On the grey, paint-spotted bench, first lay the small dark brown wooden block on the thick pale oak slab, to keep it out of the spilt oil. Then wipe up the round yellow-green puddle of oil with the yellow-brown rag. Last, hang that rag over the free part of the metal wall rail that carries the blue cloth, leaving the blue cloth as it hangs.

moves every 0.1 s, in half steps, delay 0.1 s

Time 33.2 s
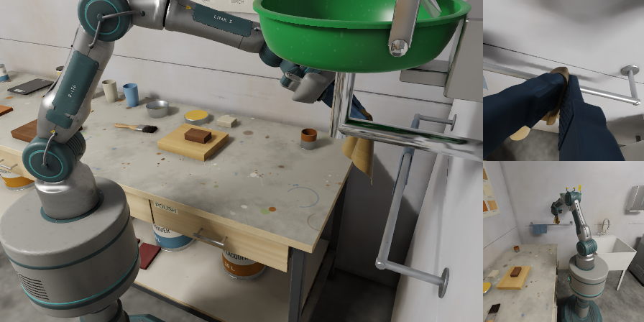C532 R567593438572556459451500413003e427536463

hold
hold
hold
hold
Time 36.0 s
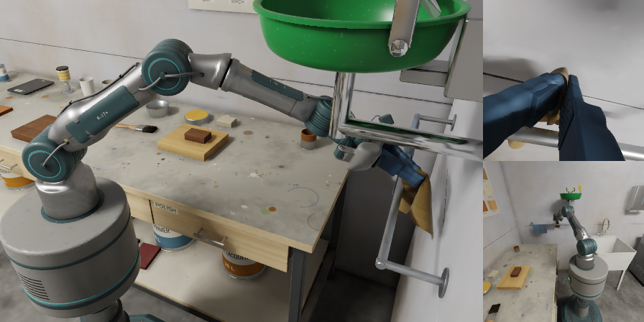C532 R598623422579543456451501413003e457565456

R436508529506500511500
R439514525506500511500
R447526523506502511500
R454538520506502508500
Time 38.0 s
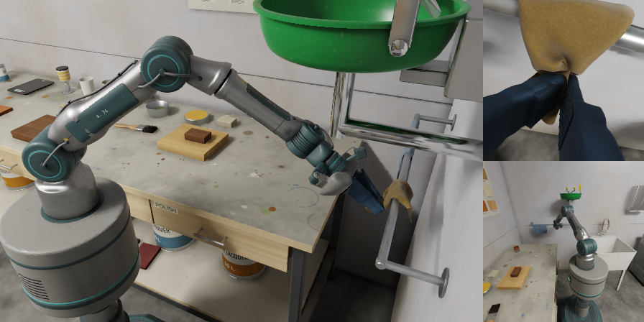C532 R585650429572557460451500413003e456564458

R484472504
R477456508498500496500
R473450509
R480444508498500496500
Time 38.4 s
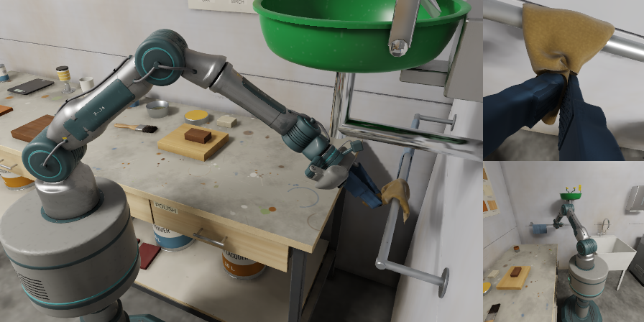C532 R582644430572556459451500413003e454560459

R487442505498500496500
R496442500497500495500
R503442496496502493500
R505452493497502495500
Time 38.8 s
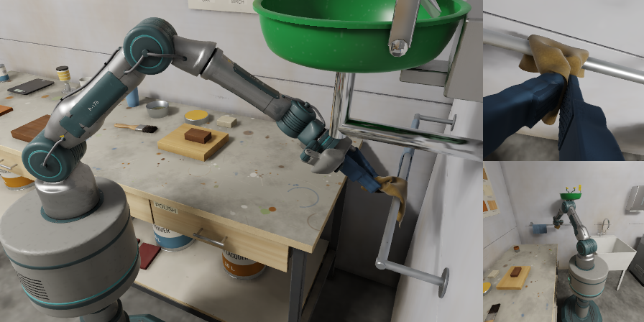C532 R580633431574553459451500413003e448554460

R506462495497500495500
R502476495
hold
hold
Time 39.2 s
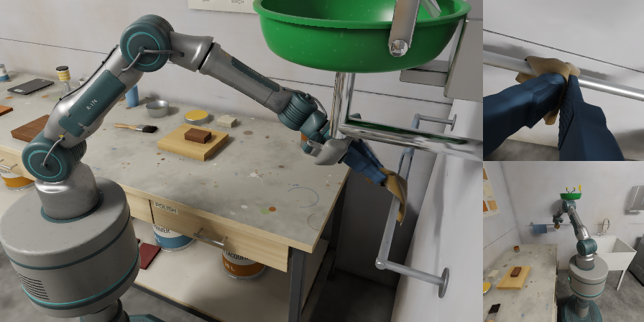C532 R582627430575550458451500413003e447552460

hold
hold
hold
R496496500
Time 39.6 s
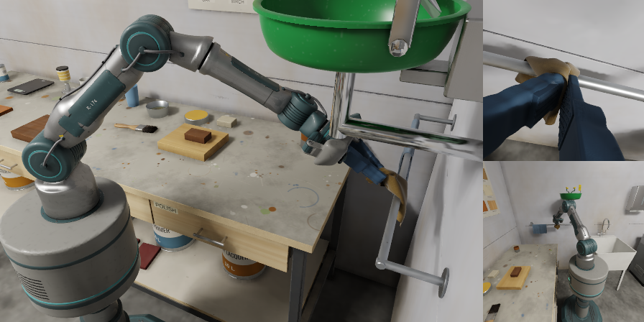C532 R582627430575550458451500413003e447552460

hold
hold
hold
hold
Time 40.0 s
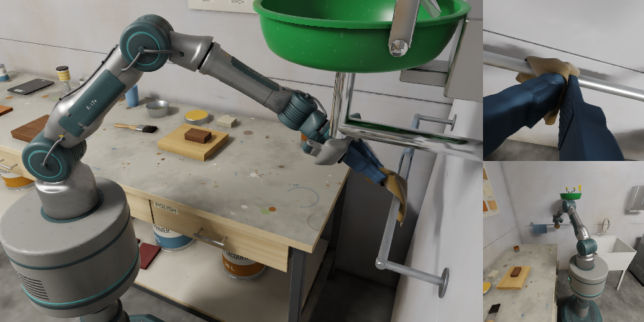C532 R581627430575550458451500413003e447552460

R493512499501500502500
R489528501502500504500
R490544503504500507500
R492548502504500507500
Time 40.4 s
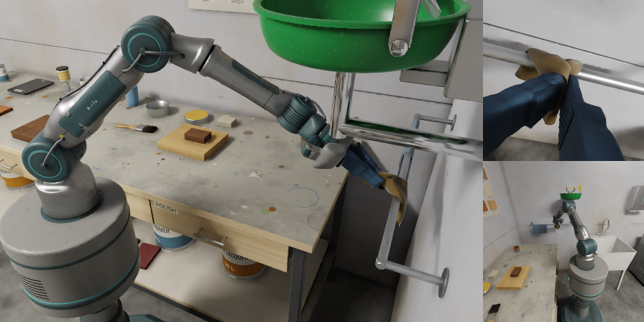C532 R581631430575552458451500413003e448553460

R497550499503500505500
R502550495503500505500
R511544492
R515540490
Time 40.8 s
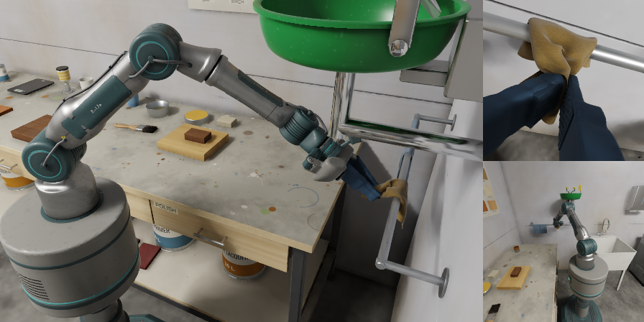C532 R581641430572556459451499413003e451557459

R515536490503500501500
R511528492
R504514495
hold
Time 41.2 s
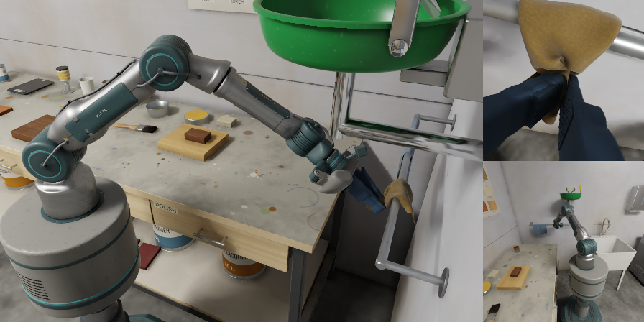C532 R585649428571557460451500413003e456563458

hold
hold
R496498497
hold
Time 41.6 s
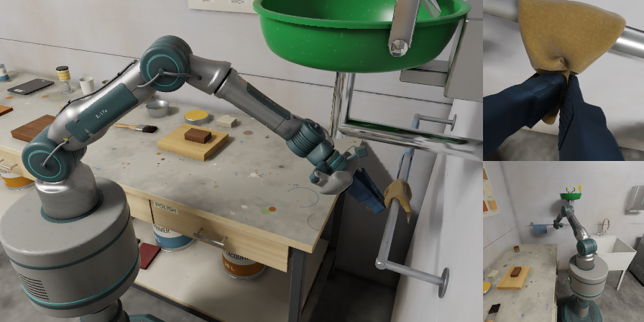C532 R585649428572557460451500413003e456564458

R498498496
hold
hold
hold
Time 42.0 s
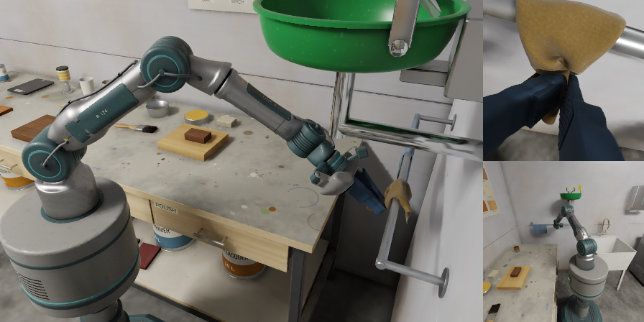C532 R585649428572557460451500413003e457564458

R495498498500500500540
R495498498500500500540
R496496500500502500540
hold
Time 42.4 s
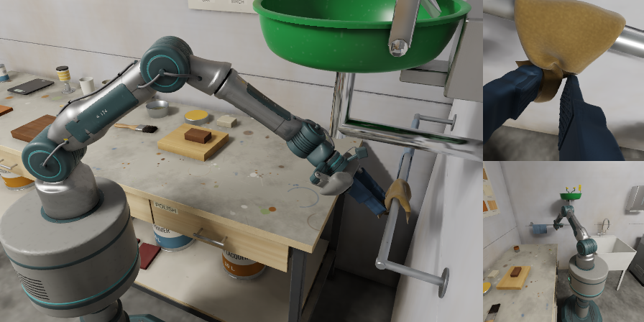C532 R585649428571557460451500413037e456564458

R497496499500500500500
R489498501
R477500508
R460498519
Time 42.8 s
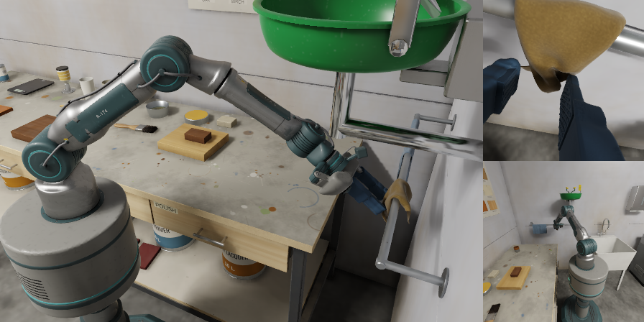C532 R584649428571558460451500413045e456564458

R446494526499500498515
R434484530498500496500
R429466533497500495500
R428444531496502493500
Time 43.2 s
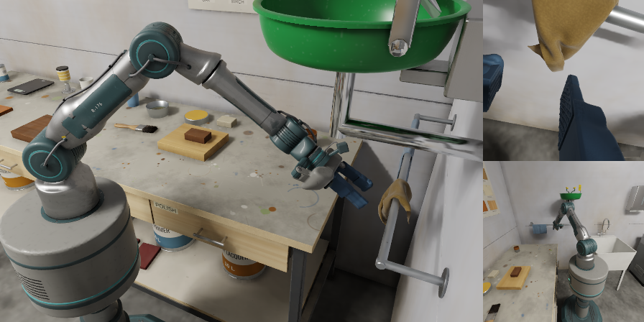C532 R574648434573556459451500413060e451557461

R429430533494502492500
R434426530493500490500
R440430527494500489500
R451442519496502493500
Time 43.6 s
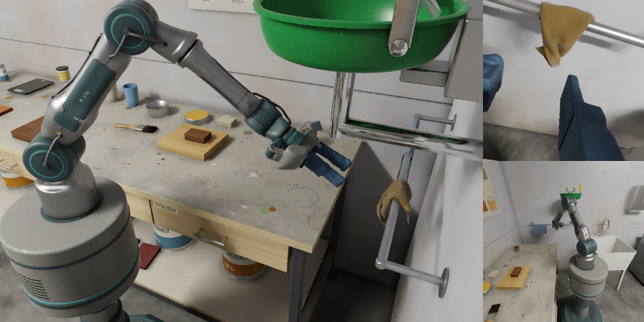C532 R560634441576549457451500413060e438544465

R465458514497502495500
R480476508
hold
R496494497
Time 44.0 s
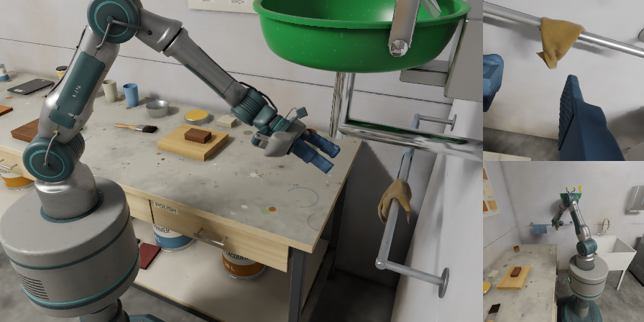C532 R554627444578546456451500413060e430538466

hold
hold
hold
hold
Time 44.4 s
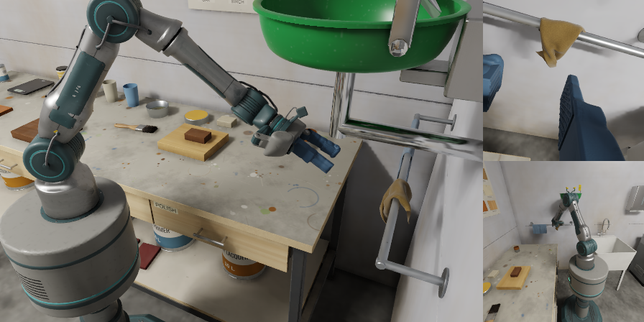C532 R554627443577546456451500413060e430538466

R496496500
hold
hold
hold
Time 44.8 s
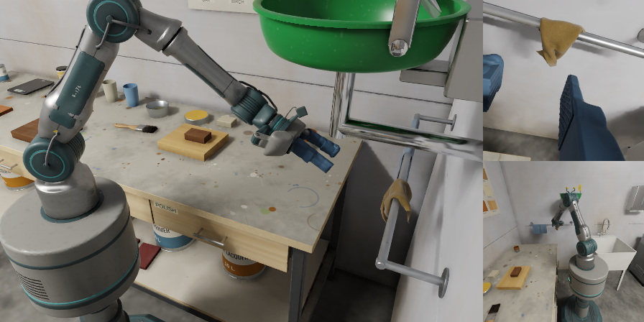C532 R554627444577546456451500413060e430538466

hold
hold
hold
hold
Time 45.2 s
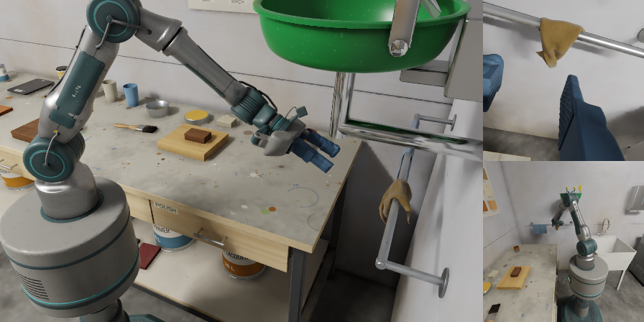C532 R554627444577546456451500413060e430538466

hold
hold
hold
hold
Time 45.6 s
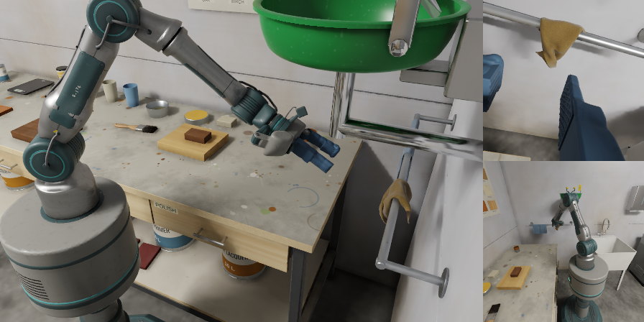C532 R554627444577546456451500413060e430538466

hold
hold
hold
hold
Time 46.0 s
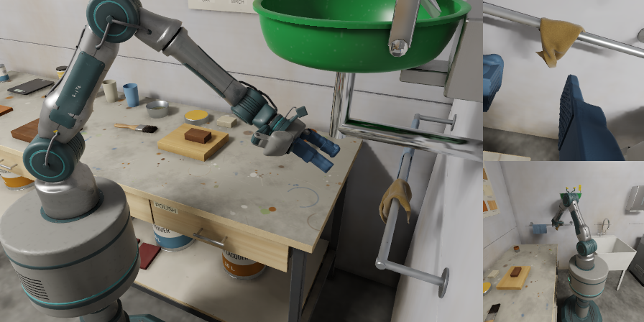C532 R554627444577546456451500413060e430538466

hold
hold
hold
hold
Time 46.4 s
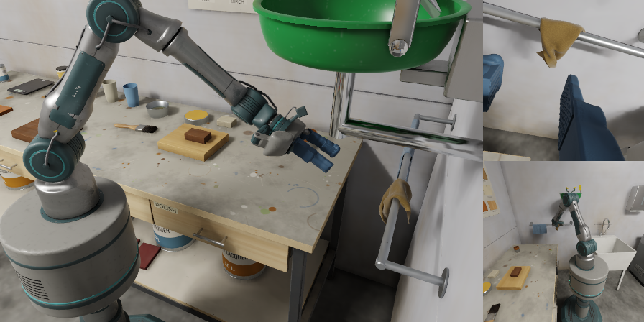C532 R554627444577546456451500413060e430538466

hold
hold
hold
hold
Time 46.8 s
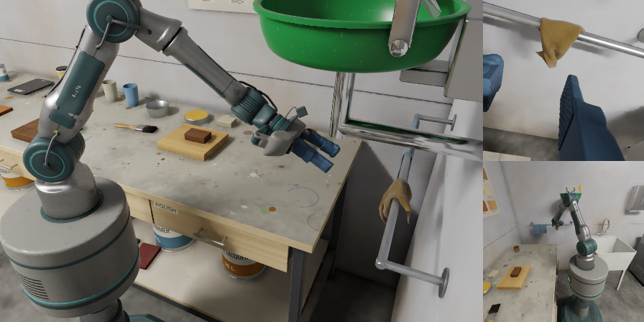C532 R554627444577546456451500413060e430538466

done
